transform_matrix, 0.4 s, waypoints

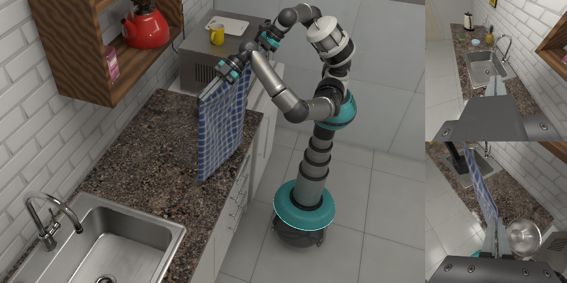R 339 243 1375, 46 43 -78, 73 -68 6, 3. L 420 528 1404, 46 72 -52, 89 -34 30, 2. Camera 8 1523 2241, 25 -67 -70, -93 -36 0
right matrix: 0.505 0.728 0.463 0.339 0.594 -0.682 0.426 0.243 0.627 0.060 -0.777 1.375; gripper: 0.003
left matrix: -0.041 0.888 0.458 0.420 0.600 -0.345 0.722 0.528 0.799 0.304 -0.519 1.404; gripper: 0.002

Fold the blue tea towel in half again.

right matrix: 0.496 0.732 0.467 0.336 0.601 -0.678 0.424 0.246 0.627 0.070 -0.776 1.375; gripper: 0.000
left matrix: -0.135 0.935 0.328 0.364 0.587 -0.191 0.787 0.541 0.798 0.299 -0.523 1.404; gripper: 0.004
